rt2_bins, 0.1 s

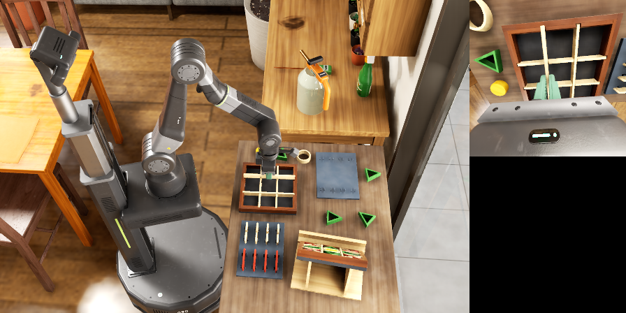R 432 -103 879, 0 0 -100, -27 -96 0, 5. Base. Camera 205 -1106 2343, 7 60 -79, 98 -18 -6

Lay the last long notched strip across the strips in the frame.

0 128 128 126 128 128 128 254 128 128 128
